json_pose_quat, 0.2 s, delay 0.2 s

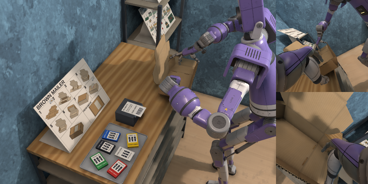R 422 -152 871, -3 -1 -100, 99 13 -3, 96, tips -17 -25 109, 21 91 125, 5 157 98, -12 91 121. L 376 230 973, 3 -25 -97, -13 96 -25, 54, tips 15 -12 124, 21 -81 125, 4 -82 125, -13 -82 122. Base. Camera 67 1389 2067, 30 -66 -68, -91 -41 0
{"right": {"position": [0.422, -0.152, 0.871], "rotation": [0.010, -0.659, -0.752, 0.014], "gripper": 0.096, "thumb": [-0.017, -0.025, 0.109], "index": [0.021, 0.091, 0.125], "middle": [0.005, 0.157, 0.098], "ring": [-0.012, 0.091, 0.121]}, "left": {"position": [0.376, 0.230, 0.973], "rotation": [0.005, -0.067, 0.989, -0.128], "gripper": 0.054, "thumb": [0.015, -0.012, 0.124], "index": [0.021, -0.081, 0.125], "middle": [0.004, -0.082, 0.125], "ring": [-0.013, -0.082, 0.122]}, "base": [0.000, 0.000, 0.000]}

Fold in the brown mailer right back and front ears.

{"right": {"position": [0.422, -0.152, 0.870], "rotation": [0.011, -0.659, -0.752, 0.015], "index": [0.021, 0.092, 0.125], "middle": [0.003, 0.144, 0.112], "ring": [-0.012, 0.091, 0.122]}, "left": {"position": [0.375, 0.238, 0.940], "rotation": [0.012, -0.066, 0.974, -0.215], "middle": [0.004, -0.081, 0.125]}}
